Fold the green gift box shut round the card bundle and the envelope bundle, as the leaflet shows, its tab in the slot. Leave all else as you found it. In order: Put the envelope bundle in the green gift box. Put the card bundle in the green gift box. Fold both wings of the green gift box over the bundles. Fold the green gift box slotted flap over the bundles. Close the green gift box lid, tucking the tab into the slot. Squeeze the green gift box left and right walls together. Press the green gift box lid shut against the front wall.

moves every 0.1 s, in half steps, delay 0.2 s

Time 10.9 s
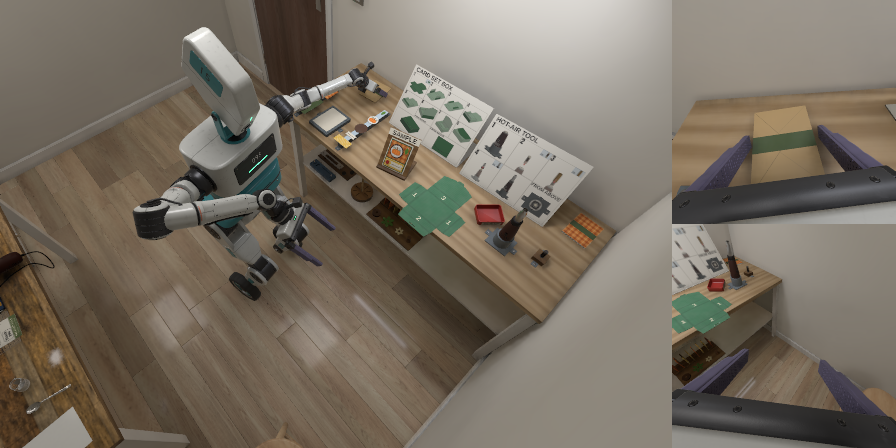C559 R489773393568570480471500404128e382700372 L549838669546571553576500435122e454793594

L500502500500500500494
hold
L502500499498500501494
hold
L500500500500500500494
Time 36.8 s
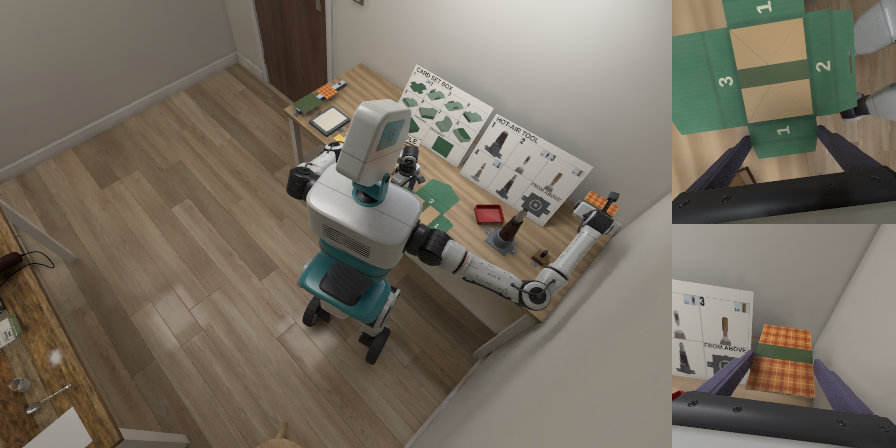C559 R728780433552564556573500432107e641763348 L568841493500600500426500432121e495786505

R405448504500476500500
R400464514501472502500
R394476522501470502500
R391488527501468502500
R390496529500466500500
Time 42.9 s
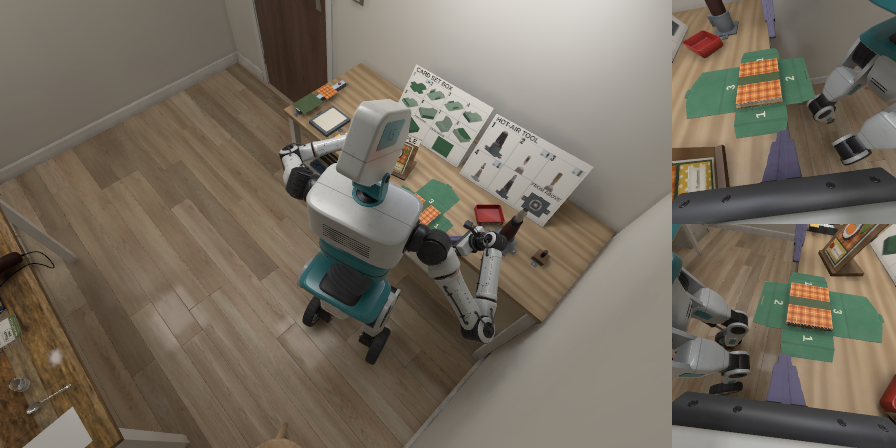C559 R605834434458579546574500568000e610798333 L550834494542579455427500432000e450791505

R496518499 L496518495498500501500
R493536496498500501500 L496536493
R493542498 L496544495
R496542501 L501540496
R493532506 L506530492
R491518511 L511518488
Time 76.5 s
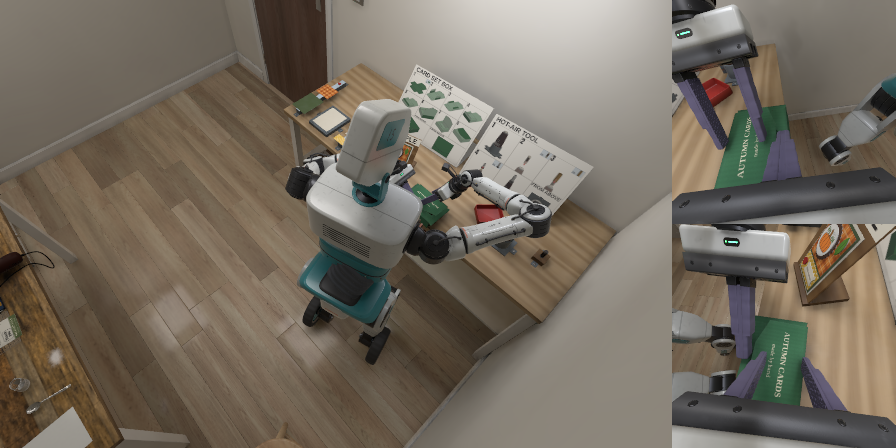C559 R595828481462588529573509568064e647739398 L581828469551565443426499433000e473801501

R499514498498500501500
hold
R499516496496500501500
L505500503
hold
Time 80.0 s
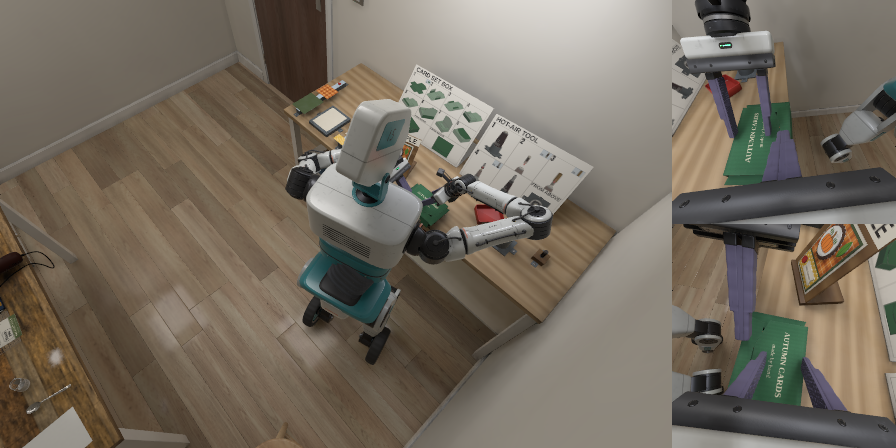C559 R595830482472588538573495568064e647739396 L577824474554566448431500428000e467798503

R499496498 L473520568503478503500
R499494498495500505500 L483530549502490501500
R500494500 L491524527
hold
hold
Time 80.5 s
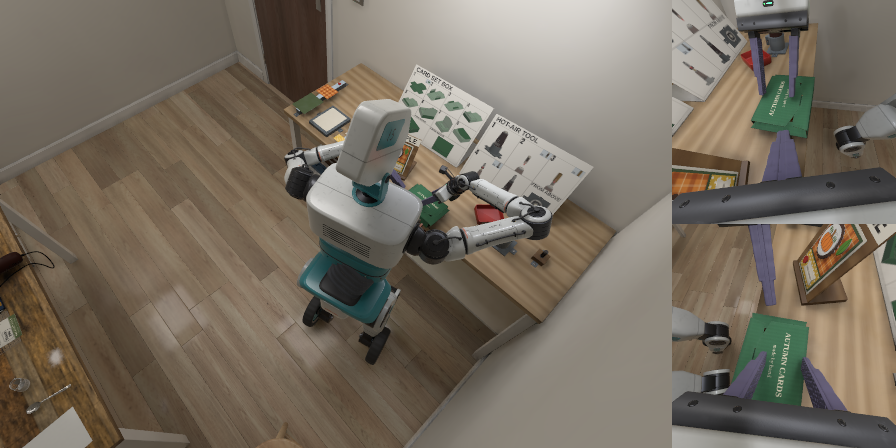C559 R595828481466588533573503568064e647740397 L568828495562571466452500412000e454796503

R510488485502500501460
R520478467505502505460 L500502500
R524482445515504508460 L501506498
R526492430522504512460 L503514497
R528504423523504516466 L503516497
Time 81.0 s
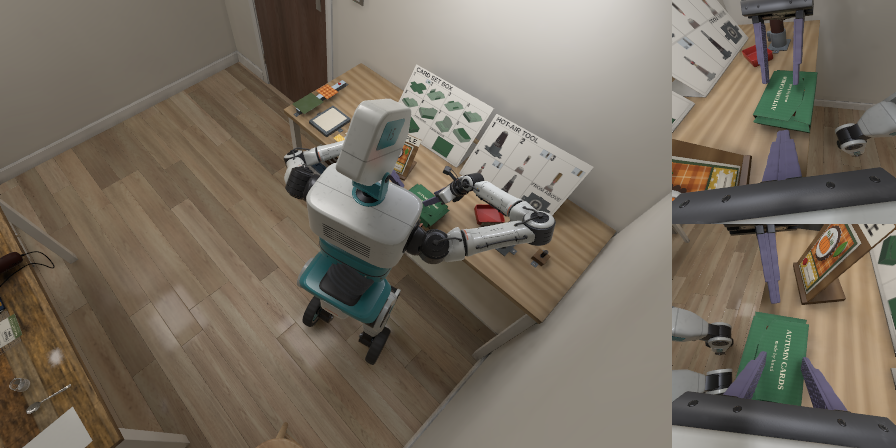C559 R597826478465587534574503567056e648740390 L568829496562571466452501412000e454796503

R529514425521502517500 L504516499
R528526432516500514500 L502516499
R525538443513500511500 L501518498498500501500
R514546469508500506500 L503518497
R502544493 L505514496
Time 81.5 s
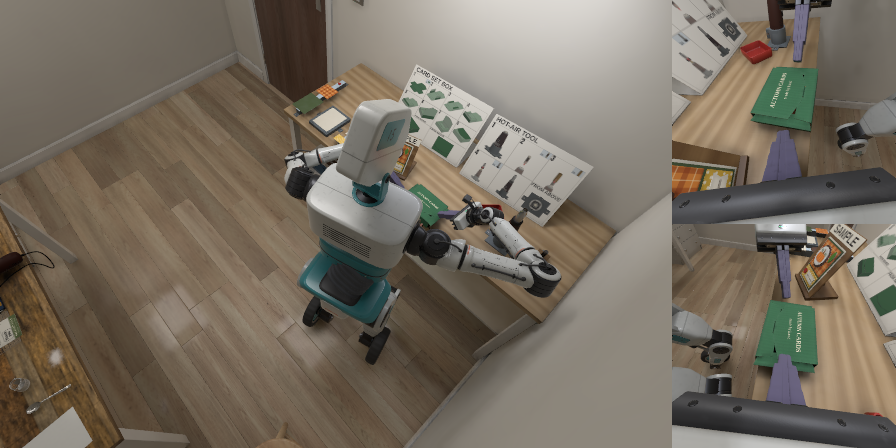C559 R605827458455573552576500565000e644751354 L569833496562571466452501412000e455797502

R494530508498498501500 L507508494
R489512512 L509504489
R491502511500500500500 L509500489
R492498508 L508498492
R492496508 L506496492
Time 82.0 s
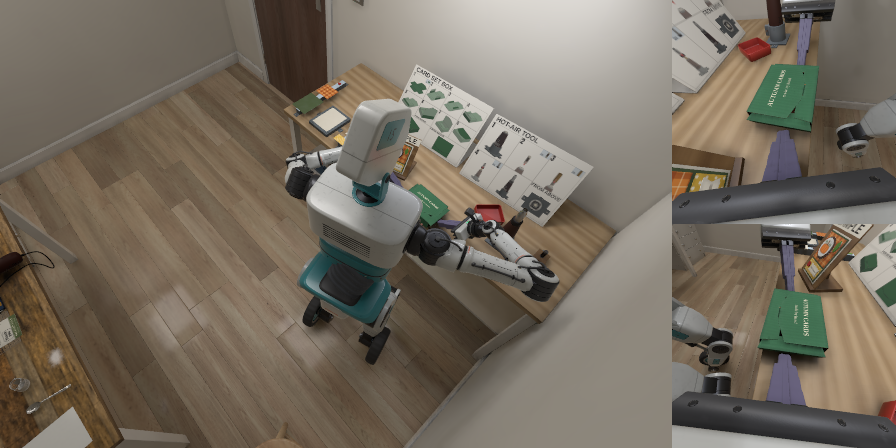C559 R605836455453570554575500566000e644753354 L570836494562570466452500412000e456799501

R492496508 L506498492500502500500
R494498508 L506498492
R494498508 L506500492500500500500
R494498508 L506500492
R493498506
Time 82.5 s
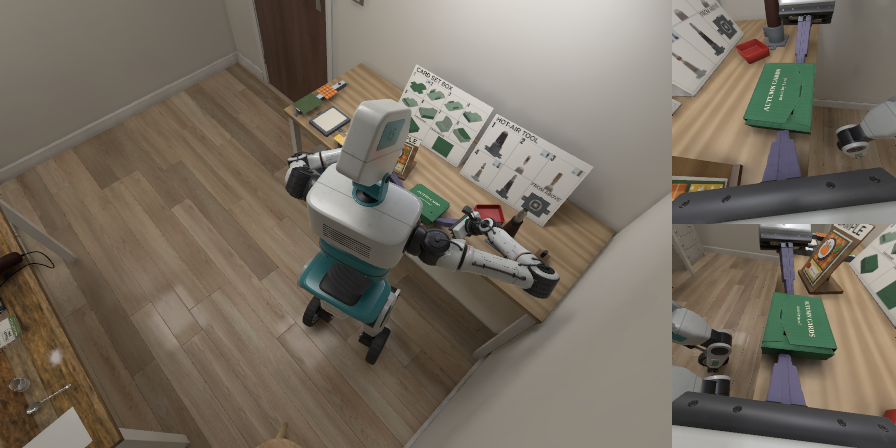C559 R604836457453570554576500566000e645753356 L572836493562571465451500413000e457799502

hold
hold
hold
hold
hold
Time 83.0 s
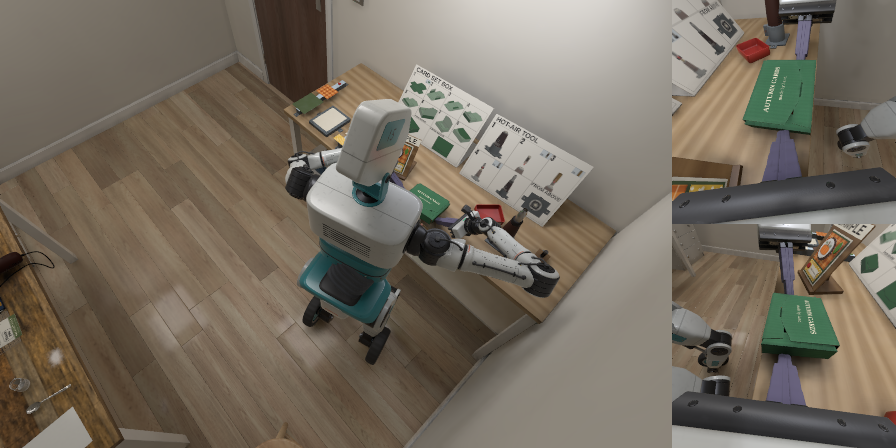C559 R603836458453570554576500565000e645753356 L572836493561571466452500412000e458799502

hold
hold
R497502503
R498506501 L501500496
R499508498 L501500498
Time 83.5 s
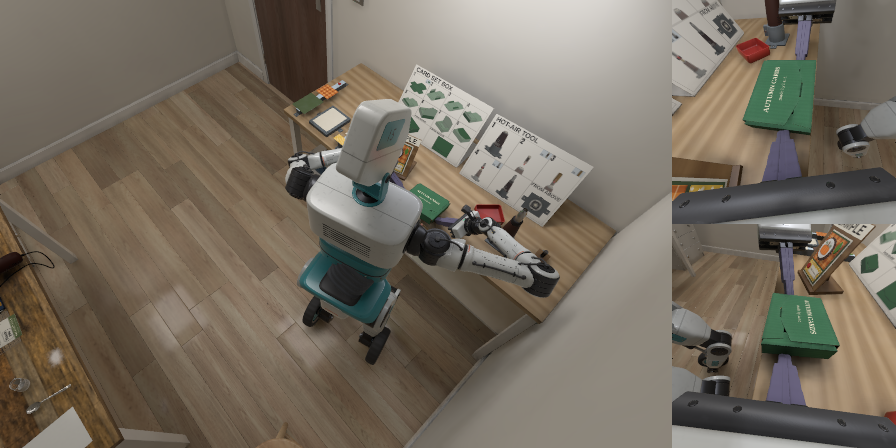C559 R603836458453570554576500565000e645753356 L572836492561571466452500413000e458799502

R501506498 L500500500
R502504499
R504502499
R503500497
R503500495
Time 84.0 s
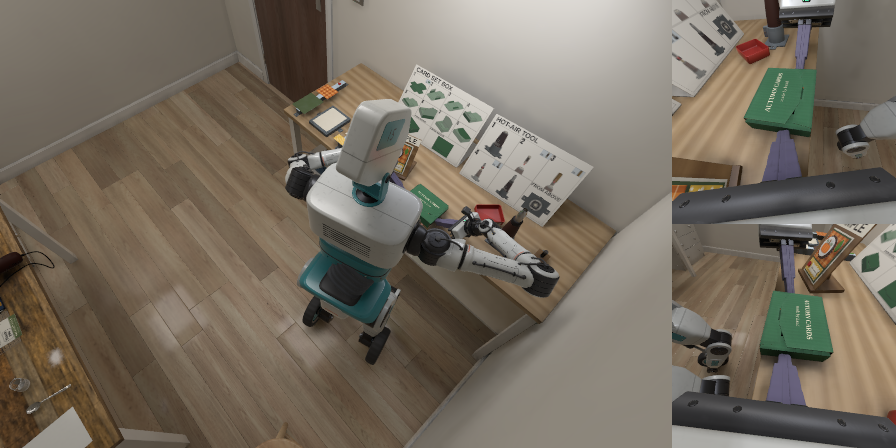C559 R604838457453570554576500566000e645753356 L572836492562571466451500413000e458799502

R503498495
R503496497 L498500501
R505496496 L499500502
R505494495 L499500502
R503496495
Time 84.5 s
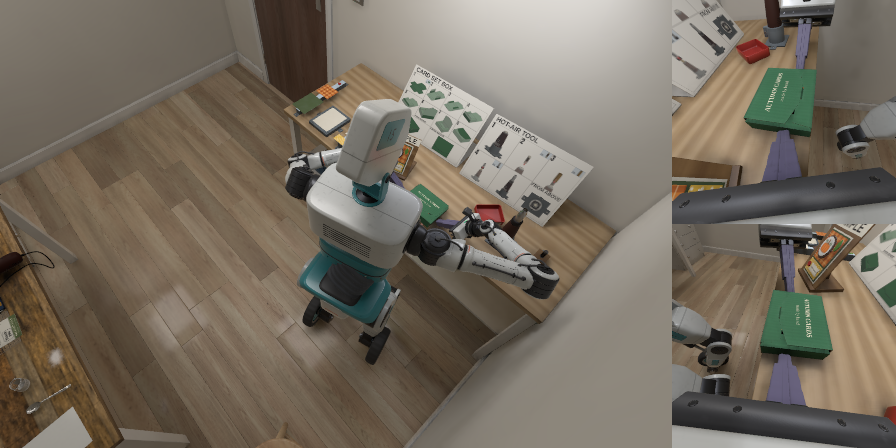C559 R605837456453570554576500565000e645753355 L572836492562571465451500413000e457799502

hold
hold
R495494504500498500500 L500496500500498500500
R490490507500496500500 L499494498500494500500
R490492509500496500500 L501496498
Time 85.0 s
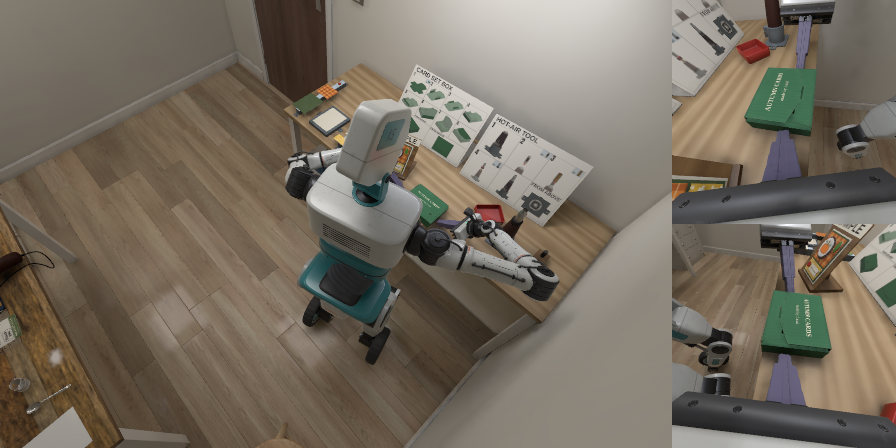C559 R605836456453570554575500566000e644753354 L572836493562571466451500413000e457799502

R493498506 L503500497
R495502505 L505500496
L505502495
R495500505 L504502493
R495502504 L503502495
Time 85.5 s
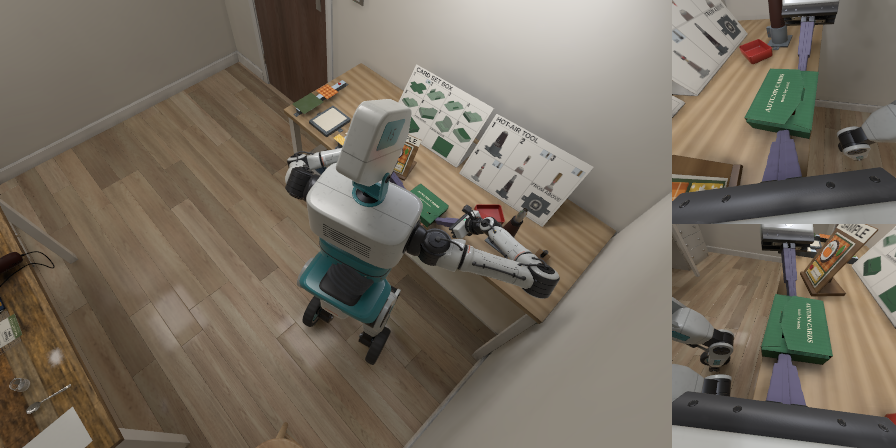C559 R603835457452570553574500567000e645753356 L572835492563571467454500411000e457799501

L503502495
R498502501
hold
hold
hold
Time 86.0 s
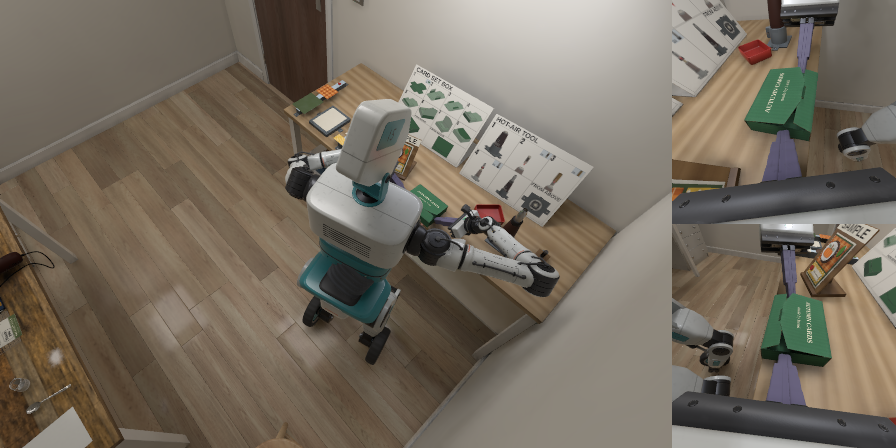C559 R602835458452570553574500567000e645753357 L573835491563571467454500411000e458799501

R497500503 L503500497
R495500505 L507500494
R494502508 L507502494
R494502508 L507502494
R495502505 L505502495
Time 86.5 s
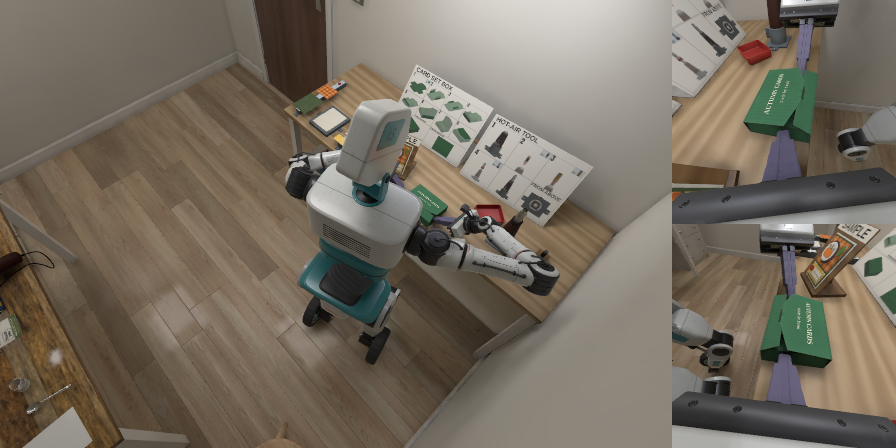C559 R602836459452570553574500567000e646753358 L574836490562571467454500411000e458800501

R495502505 L505502495
hold
hold
R503498497 L499498502
R505498495 L495498505
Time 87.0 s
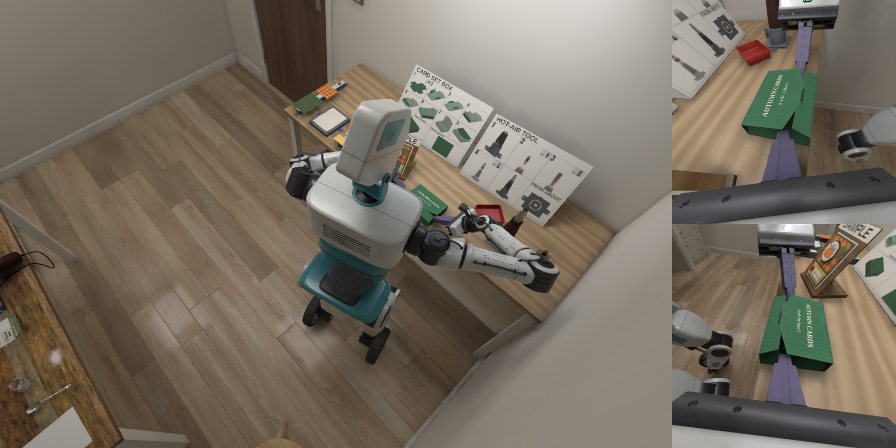C559 R600836460452570553574500567000e646753360 L575836489562571467454500411000e459800501

R507498494 L492496508
R506498492 L493498510
R508498492 L492500508
R508500492 L492500508
R508500492 L492500508
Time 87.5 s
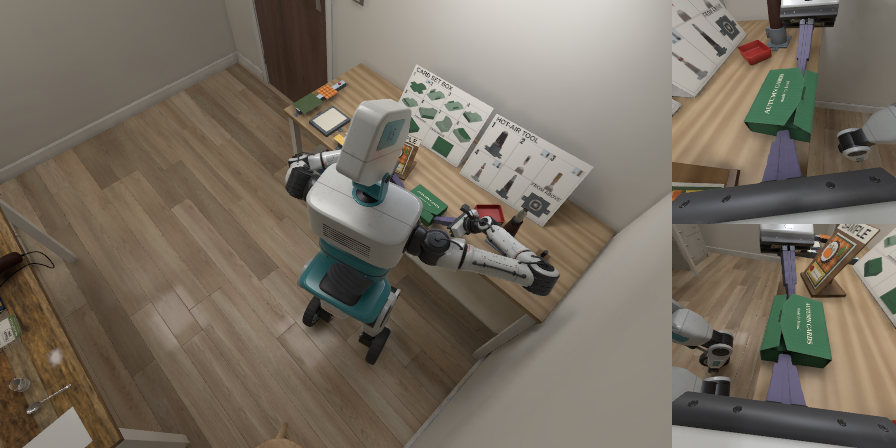C559 R602835458452570553574500567000e646753358 L573835491563571467454500411000e458799501

R508500492 L492500508
R507500494 L495500505
hold
hold
hold
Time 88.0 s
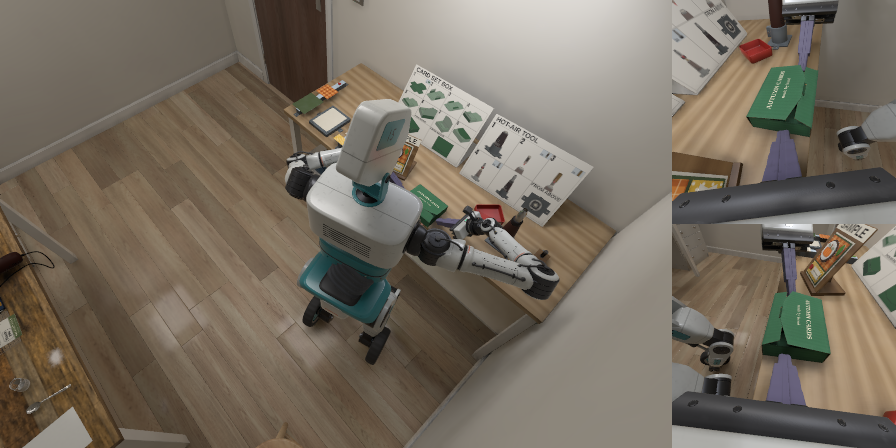C559 R604835456452570553574500567000e645753355 L572835493563571467454500411000e456799501

R508476498500500500540 L475494493500492500500
R515452502498500501540 L451490481500484500500
R510446522489498499540 L442492458502478499500
R503456547479498500540 L450496435500474500500e433512463
R497470563473498499540 L486502421498472501500
R488484568468498499540e523464631 L523504421500474500500
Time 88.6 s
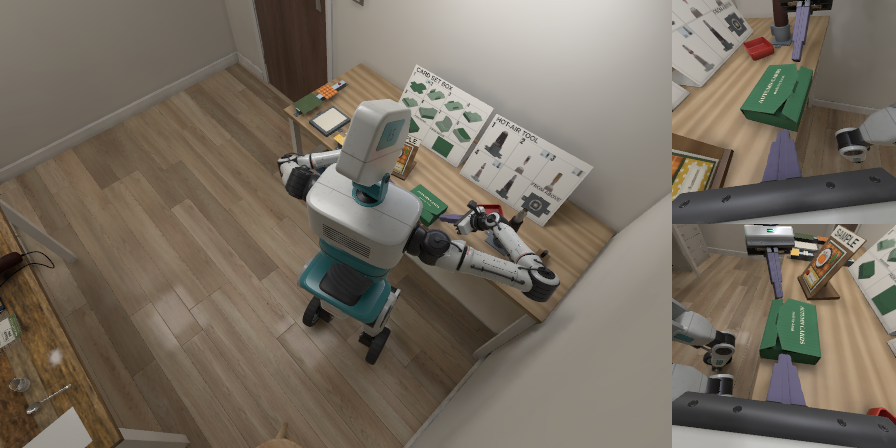C559 R606827458451571550574502568000e645752355 L563834488566571475463501407000e445798499

R473500572470498496538e511460640 L550506428500476500500
R462512571474496495500 L562506441500480500500
R462514557480496495500 L556504461500486500500
R468512540486498496500 L543504482500492500500
R481508522 L523504493
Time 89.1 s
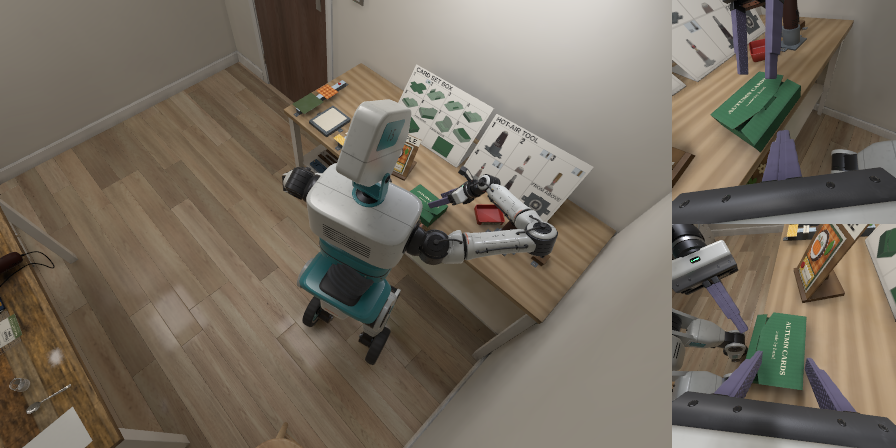C559 R601824477452583527572520567078e649743389 L570835468570571491486500401000e453812487

hold
L500500500
R500500500500500500500
R500500500
hold
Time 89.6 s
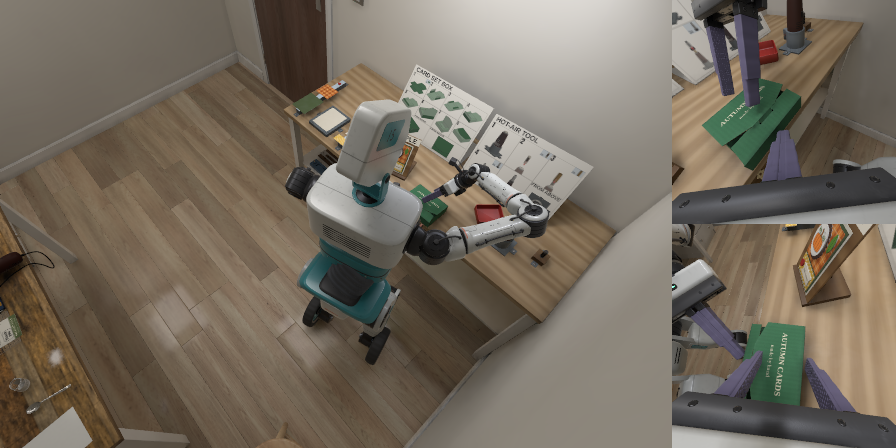C559 R596826482454586522572522566078e646742400 L576835465570571493490500401000e460815485

hold
hold
R500506500 L502500501498498501500
R499512498 L503500503
R499512496 L503502503
R499510496501500498500 L503500503
